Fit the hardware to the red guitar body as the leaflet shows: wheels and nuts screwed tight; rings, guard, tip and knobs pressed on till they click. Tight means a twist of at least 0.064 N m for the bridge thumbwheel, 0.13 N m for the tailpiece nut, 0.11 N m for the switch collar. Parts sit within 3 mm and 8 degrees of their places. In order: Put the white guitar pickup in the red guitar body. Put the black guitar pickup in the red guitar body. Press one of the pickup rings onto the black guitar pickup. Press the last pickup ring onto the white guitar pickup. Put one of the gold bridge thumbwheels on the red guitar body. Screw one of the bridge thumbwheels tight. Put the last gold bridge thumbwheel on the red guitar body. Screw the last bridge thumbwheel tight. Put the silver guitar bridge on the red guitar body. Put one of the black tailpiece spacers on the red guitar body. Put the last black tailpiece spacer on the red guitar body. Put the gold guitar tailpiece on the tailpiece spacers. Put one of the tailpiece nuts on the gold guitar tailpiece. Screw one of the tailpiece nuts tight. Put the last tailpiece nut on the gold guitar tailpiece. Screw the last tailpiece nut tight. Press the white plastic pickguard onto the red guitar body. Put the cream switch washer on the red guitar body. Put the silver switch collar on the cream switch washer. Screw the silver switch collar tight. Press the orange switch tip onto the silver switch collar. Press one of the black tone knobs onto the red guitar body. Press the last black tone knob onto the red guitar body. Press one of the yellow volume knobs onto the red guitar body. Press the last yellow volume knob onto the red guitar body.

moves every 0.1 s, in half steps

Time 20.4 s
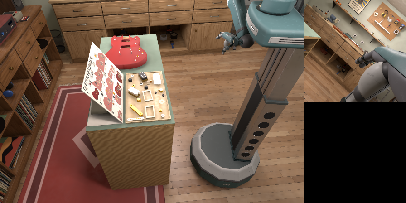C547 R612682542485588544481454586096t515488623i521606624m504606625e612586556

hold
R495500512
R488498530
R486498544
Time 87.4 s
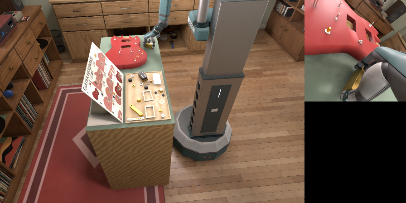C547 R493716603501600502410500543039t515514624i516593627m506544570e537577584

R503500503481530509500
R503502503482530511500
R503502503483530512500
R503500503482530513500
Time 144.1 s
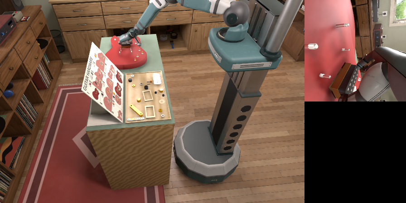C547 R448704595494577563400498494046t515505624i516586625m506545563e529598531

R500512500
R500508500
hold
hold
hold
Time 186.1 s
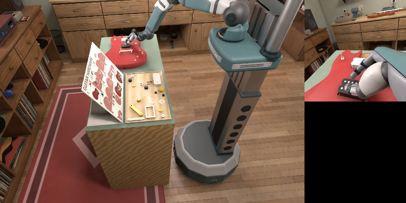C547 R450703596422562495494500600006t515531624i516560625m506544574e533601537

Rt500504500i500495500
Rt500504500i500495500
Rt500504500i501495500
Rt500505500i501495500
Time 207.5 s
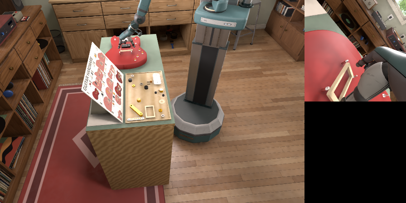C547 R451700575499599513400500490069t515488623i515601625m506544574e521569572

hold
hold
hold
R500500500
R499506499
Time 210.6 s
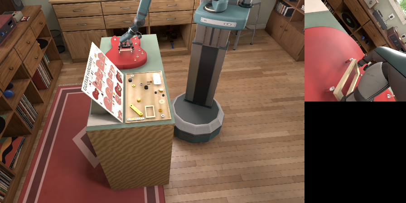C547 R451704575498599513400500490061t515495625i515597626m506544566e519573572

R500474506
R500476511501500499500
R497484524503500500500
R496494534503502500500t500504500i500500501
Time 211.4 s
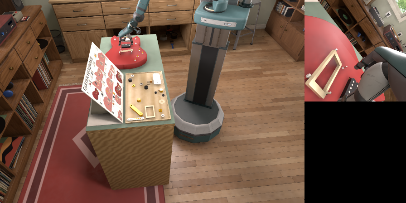C547 R449700587498598517400500492052t516501624i515592627m506544574e521570577

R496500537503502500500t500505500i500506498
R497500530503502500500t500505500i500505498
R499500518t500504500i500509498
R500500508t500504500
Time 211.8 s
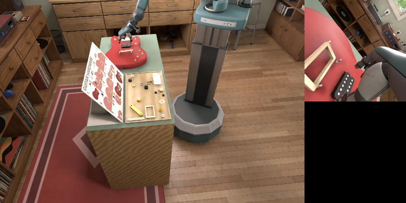C547 R449700592499598519400500493049t516506624i515595627m506544574e521571580

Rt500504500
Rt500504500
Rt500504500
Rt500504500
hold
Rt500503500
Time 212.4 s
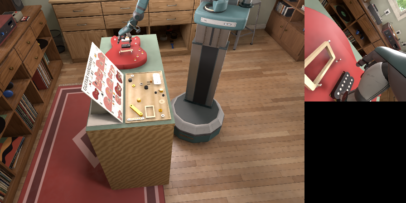C547 R449700592499598519400500493045t516513624i515601625m506544574e521571580

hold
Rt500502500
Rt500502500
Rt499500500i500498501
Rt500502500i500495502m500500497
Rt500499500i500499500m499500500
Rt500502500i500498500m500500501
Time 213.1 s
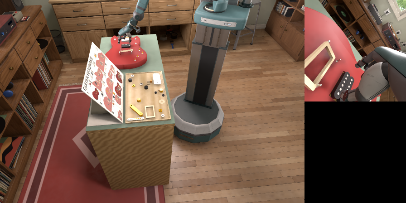C547 R449700592499598519400500493040t515515625i515596626m506544573e521571580

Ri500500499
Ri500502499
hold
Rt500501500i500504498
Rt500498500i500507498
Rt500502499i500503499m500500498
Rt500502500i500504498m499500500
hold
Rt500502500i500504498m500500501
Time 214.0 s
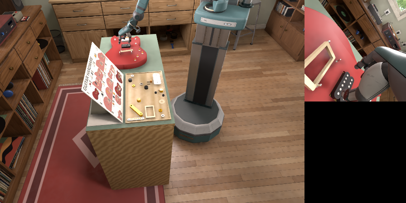C547 R449700592499598519400500493036t515518624i515593627m506544574e521571580

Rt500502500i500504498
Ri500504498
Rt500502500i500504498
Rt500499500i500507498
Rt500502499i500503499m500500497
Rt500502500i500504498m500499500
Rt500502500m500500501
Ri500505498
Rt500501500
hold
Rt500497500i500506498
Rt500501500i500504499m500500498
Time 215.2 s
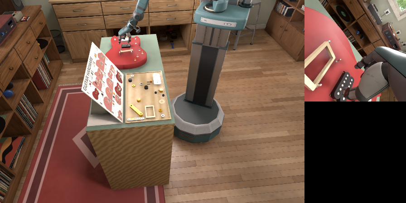C547 R449700592499598519400500493033t515521624i516594627m506544575e521571580

Ri500504498m500500499
Rt500502500
Rm500500501
Rt500501500
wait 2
Rt500499500i500506498
Rt500502499i500503499m500500497
Rt500500501i500506498m500499500
Rt500501500i500504498m500500501
R501498493t500472500
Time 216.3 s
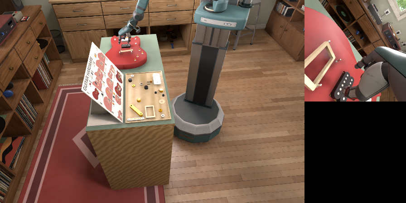C547 R449700592499598519400500493031t515523624i516594627m506543574e521571580

R502498477497498500500t500465499i500512497
R504498463
R505498459496496499500t500485498
R505498456
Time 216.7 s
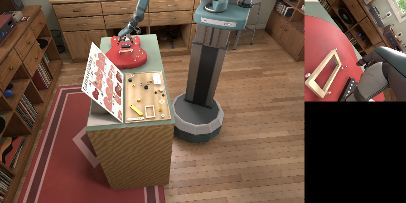C547 R449699585499599517400500491070t515488623i516604624m506544575e521570577

R504498455496496499500
R505498456
R505498459497498500500
R504498469497498500500
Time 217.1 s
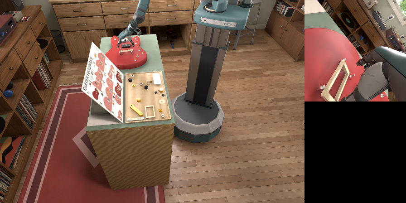C547 R451699577499599514401500489071t515488623i516604624m506544575e521569573

hold
R500498494
hold
hold
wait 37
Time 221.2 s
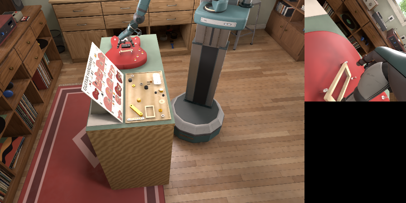C547 R451699575499599514401500489071t515488623i516604624m506544575e521568572

R504510498504492501500
R507518495510486501500
R507524495509488502500
R504524498504494501500
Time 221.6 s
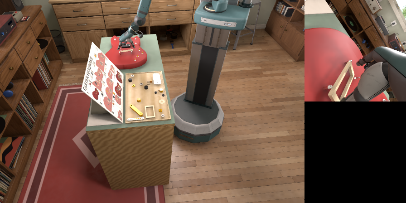C547 R452702575496598519402500482071t515488623i516604624m506544575e520570571

R503524500
R500520500
hold
R500504500
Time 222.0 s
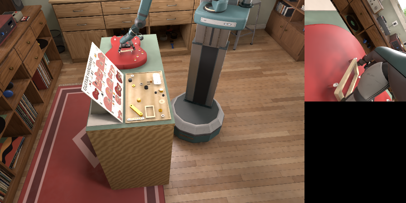C547 R452706575497598519402500482071t515488623i516604624m506544575e519574571

hold
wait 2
Rt500509501i500494501
hold
Rt500508501i500495501
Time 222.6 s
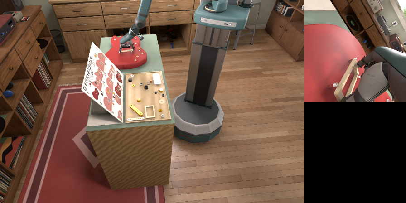C547 R452706575496598519402500482062t515494624i516597626m506544575e519574571

Rt500503501i500503499m500500499
Rt500504501i500502499m500500498
Rm500500497
Rm500500497
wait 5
Rt500505501i499500500m500500499
Rt500506501i500499500m500500498
Rm500500498
Rm500500498
Rm500500498
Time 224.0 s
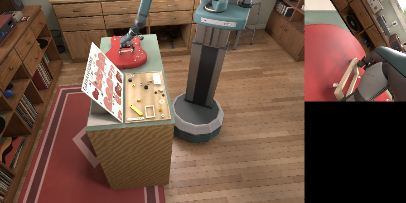C547 R452706575496598519402500482061t515495624i515598626m506544569e519574571

hold
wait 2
R500498500
R500496500
R500494500
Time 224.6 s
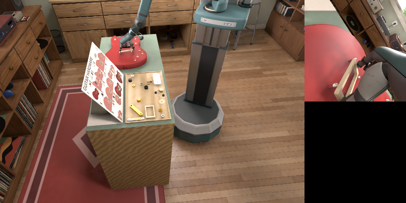C547 R452705575496598519402500482061t515495624i515597626m506544567e519573571

R500492500
R500492500
hold
R500498500
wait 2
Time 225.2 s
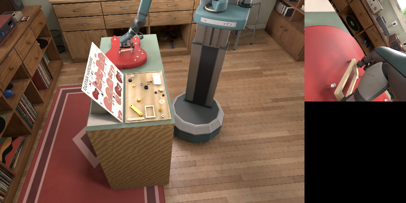C547 R452704575496598519402500482061t515495624i515597626m506544567e519572571

R500490500
R500480500
R499476507500502500500
R498478514
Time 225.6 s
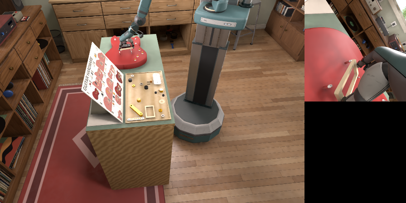C547 R451701575496598519402500482061t515495624i515597626m506544567e520570571

R495488528500506500500
R492496539500508500500
R490500543500508500500
R492500544500508500500
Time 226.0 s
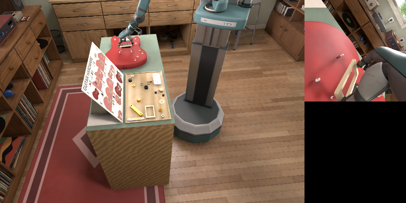C547 R450699582497598519401500487061t515495624i515597626m506544567e521569575

R492500544500508500500
R493500543500508500500
R493500540500506500500
R494500533500506500500
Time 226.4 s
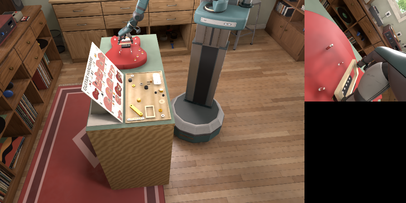C547 R448699591498598519400500492061t515495624i515597626m506544567e521571579

R498498520
R499498507
hold
hold
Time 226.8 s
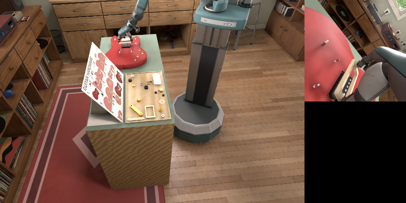C547 R448699593499598519400500494061t515495624i515597626m506544567e521571580

R500512500
R500522500
R501522499
R501516496
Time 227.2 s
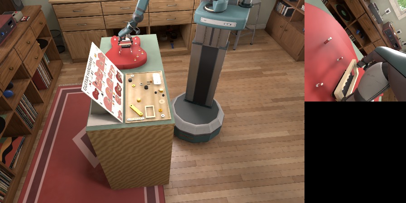C547 R448703593499598519400500494061t515495624i515597626m506544567e520573581

R500512494500498500500
R500510494
R501512496
R501512496
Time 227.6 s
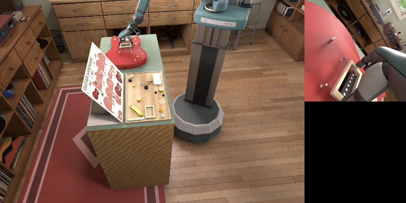C547 R448705592499598519400500493060t515495624i516597626m506544567e519575580

hold
hold
hold
R499496501
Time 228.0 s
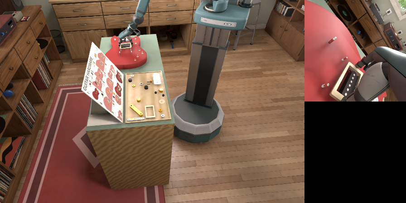C547 R448706592499598519400500493060t515495624i515596626m506544567e519576580

R499490504
R499490510503500500500
R499496516t500504501i500501500
R499498518503500500500
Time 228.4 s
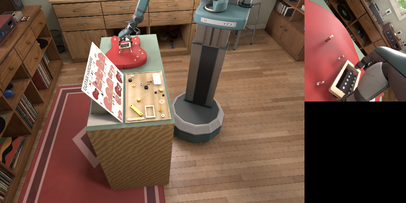C547 R448704594499598520400500493054t515500625i515594627m506544567e519575581

R499498516
R499498510
hold
Rt500500499i500502499m500500507
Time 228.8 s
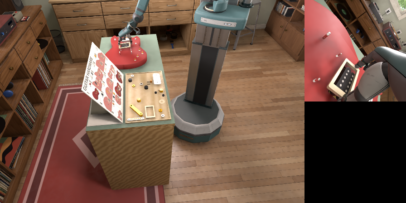C547 R448704596499598521400500493054t515501625i515596627m506544567e520575582

hold
Rt500500499i500502499
Rt500503499
Rt500493500i500510497
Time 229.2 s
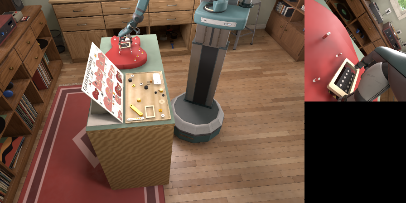C547 R448704596499598521400500493052t515502624i515594627m506544574e520575582

Rt500486499i500512497
hold
hold
hold
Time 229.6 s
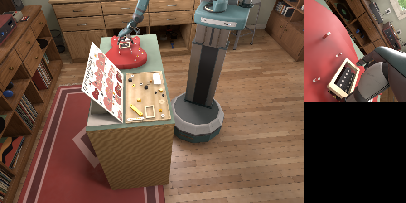C547 R448704596499598521400500493071t515488623i515604624m506544574e520575582

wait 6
R497498500
R494496500
R493494499
R494494500
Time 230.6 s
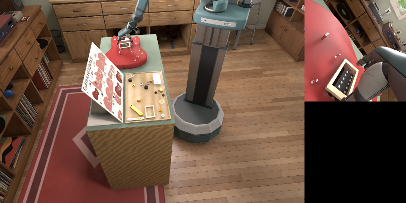C547 R447703596499598521400500493071t515488623i515604624m506544574e520575582

R497496500
hold
hold
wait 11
R497502494498500493500
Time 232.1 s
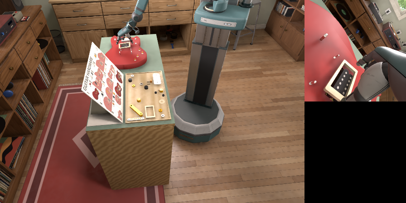C547 R447703596499598521400501493071t515488623i515604624m506544574e520575582

R494506492494502486500
R493508490492504485500
R495510490495504487500
R497510494497502492500
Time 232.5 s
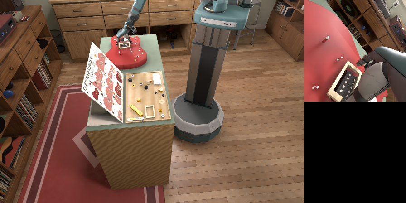C547 R446705594509598517401510495071t515488623i515604624m506544574e519577581

R500512497
R500510500
hold
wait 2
Rt500502501i500498501
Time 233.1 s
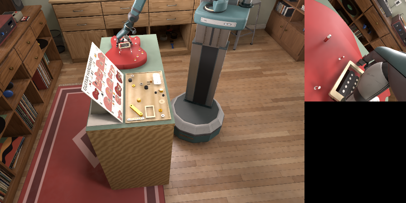C547 R446706594510598516401511495071t515488623i515604624m506544574e518578581

Rt500509501i500494501
hold
Rt500506501i500494500
Rt500500501i500498500
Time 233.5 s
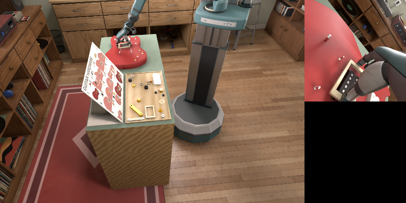C547 R446706594510598516401511495062t515494624i516598625m506544574e518578581

Rt500501501i500496501m500500499
Rt500501501m500500497
Rt500502501i500496501
Rm500500497
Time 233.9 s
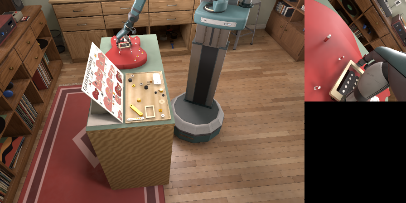C547 R446706594510598516401511495062t515493625i516597626m506544572e518578581

Rt500504501m500500498
Rm500500498
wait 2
R504500501
R506498503501498501500
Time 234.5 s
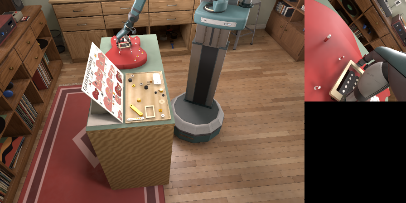C547 R446706594510598516401511495062t515494625i516597626m506544569e518578581

R509498505
R507498507
R507500507
R507500504501498501500
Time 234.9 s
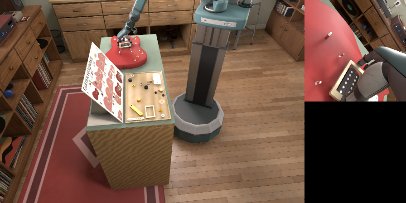C547 R447706595509598517401510494062t515494625i516597626m506544569e519577582

R506502503503498506500
R504504501502500510500
R504508501503500511500
R503508500502500510500
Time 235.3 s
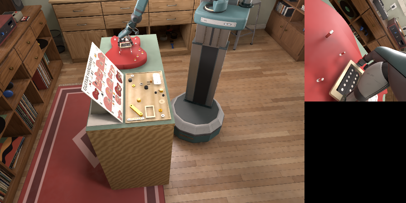C547 R448707595504598519400505494062t515494625i516597626m506544569e519577582

R501504501502500507500
hold
R500500500
hold
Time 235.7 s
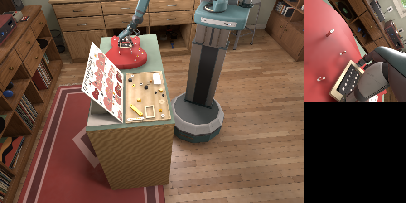C547 R448707595500598520400502494062t515494625i516597626m506544569e519578582

hold
R500502500
hold
R500502503
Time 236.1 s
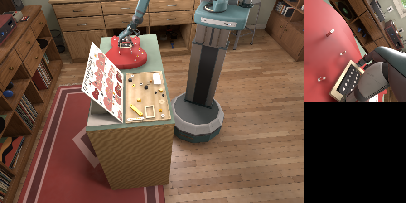C547 R448708595500598520400502494062t515494625i515597626m506544569e518578582

hold
R500500500
hold
Rt500502500i500498500
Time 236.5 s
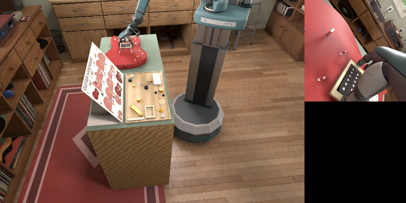C547 R448708596501598520400502494062t515494625i516597626m506544569e518578582

Rt500501500i500499500
Rt500499500i500501500
Rt500497499i500503500
Rt500497499i500505499
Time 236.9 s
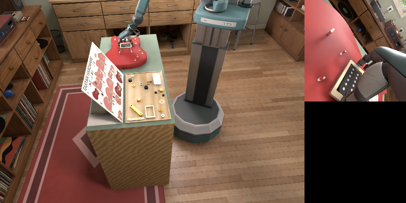C547 R448708596501598520400502494064t515492624i515598625m506544569e518578582

Rt500497499i500507498m500500502
Rt500497499m500500503
Rm500500504
hold
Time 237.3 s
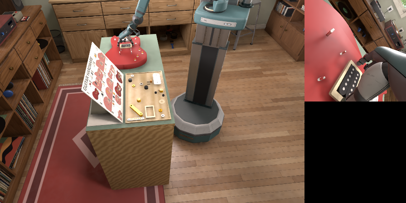C547 R448708596501598520400502494071t515489623i515605624m506544572e518578582

Rm500500502
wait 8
R500498500
R500494500
R500488500
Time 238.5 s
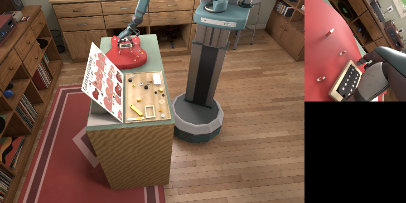C547 R448707596501598520400502494071t515488623i515605623m506544574e519578582

R501486499500500503500
R501486499
R501492499500500503500
hold
